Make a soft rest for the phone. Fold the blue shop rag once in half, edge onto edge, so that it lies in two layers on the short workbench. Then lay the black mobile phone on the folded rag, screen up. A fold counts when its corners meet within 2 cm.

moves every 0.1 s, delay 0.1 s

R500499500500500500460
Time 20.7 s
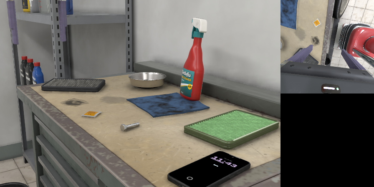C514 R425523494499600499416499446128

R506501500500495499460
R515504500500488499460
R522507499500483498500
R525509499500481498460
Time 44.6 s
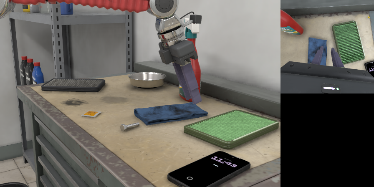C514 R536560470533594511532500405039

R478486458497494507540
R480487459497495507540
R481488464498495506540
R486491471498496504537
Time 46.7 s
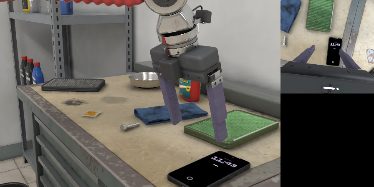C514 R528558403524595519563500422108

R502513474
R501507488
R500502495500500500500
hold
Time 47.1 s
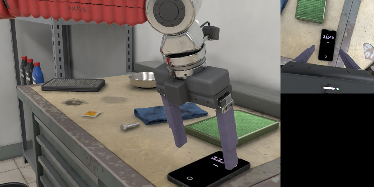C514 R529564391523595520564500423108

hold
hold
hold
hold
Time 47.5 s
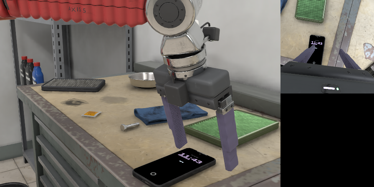C514 R529564391523595520564500423108

R491500503498500502496
R481502506496500504500
R468503510494500507500
R461505511492500509500
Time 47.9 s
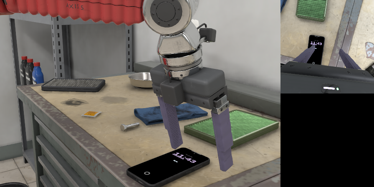C514 R526564392521596517564500423108

R462508511492500510500
R470512509494500509500
R482514504
R493513502499500502500
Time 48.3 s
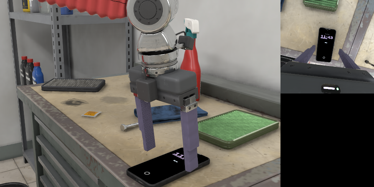C514 R512568396510599508564500423104

R499513500
R500511500
R499505500
hold
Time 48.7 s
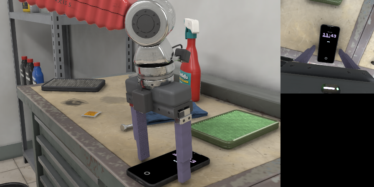C514 R510574396508599507564500423104

hold
R501499500499500500460
R500499501499500500460
R500499501500500500460
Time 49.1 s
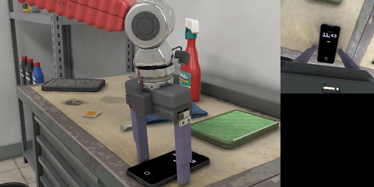C514 R510574396508599507564500423104

hold
hold
R500499500500500500460
R500499500500500500460
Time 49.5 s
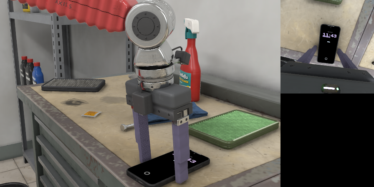C514 R510574396508599507564500423088

R500499500500500500460
R500499500500500500490
R500499500500500500490
R500499500500500500490
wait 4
R500487502
R500474505
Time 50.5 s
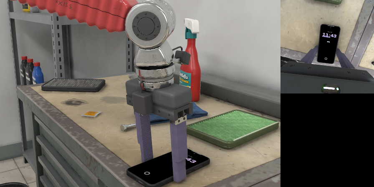C514 R510574396508599507564500423081

R501463516500501500500
R503464529500503500500
R504474544500505500500
R505487553500505500500
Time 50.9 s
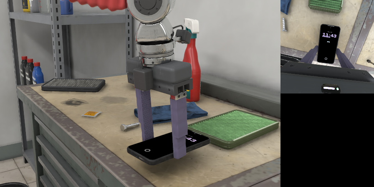C514 R510563402508599506562500422081

R505497558500505500500
R506498558501506500500
R506497559501506499500
R506497558501506500500
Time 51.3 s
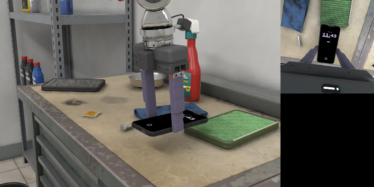C514 R512560424508600505556500417081

R505497559501505500500
R505499558501505500500
R505497558501506499500
R506499557500506500500
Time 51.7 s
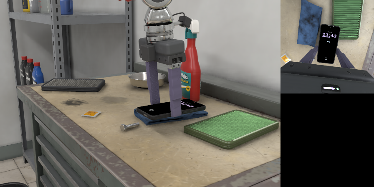C514 R515559448509600505549500413081

R505503555500505500500
R505508551501503500500
R504509538501502499500
R503510525
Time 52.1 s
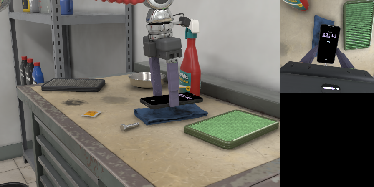C514 R517561470509600504543500410081

R501505512
R500502504
hold
R500498500
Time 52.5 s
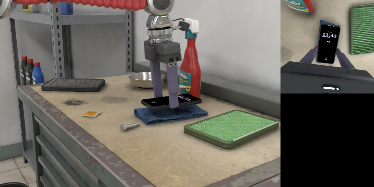C514 R517564477510599504542500409081

hold
R500501500
R500508500
R500512500
R499512500
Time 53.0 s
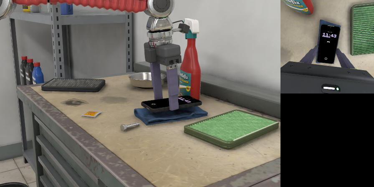C514 R518567477509599504542500409081

R499510500
R500508500
R500506500500500500517
R500502500
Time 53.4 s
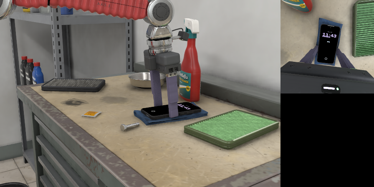C514 R517571477509599504542500409081

hold
hold
hold
hold
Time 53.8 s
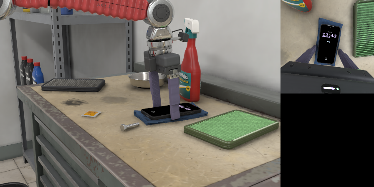C514 R517572477510599504542500409098

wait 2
R500487500
R499475500500500500530
R494461497
R487455494
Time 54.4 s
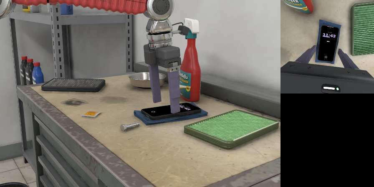C514 R517566477510599504542500409098

R480452491
R475458489
R478468490
R485478493
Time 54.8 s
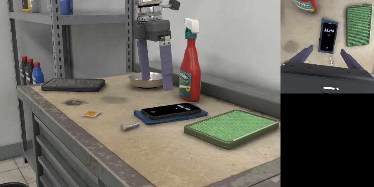C514 R509548473510599504542500409126

R492489497
hold
hold
hold
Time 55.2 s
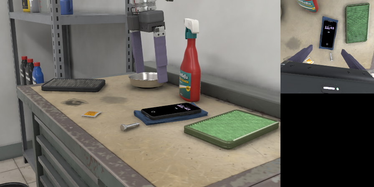C514 R506544471510599504542500409128

hold
hold
hold
hold
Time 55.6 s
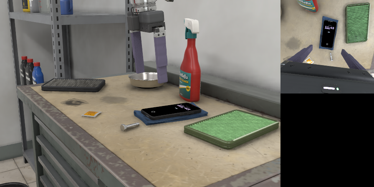C514 R506544472509599504542500409128

hold
hold
hold
hold
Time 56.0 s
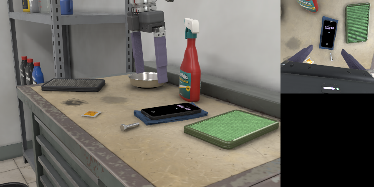C514 R506544472509599504542500409128

done
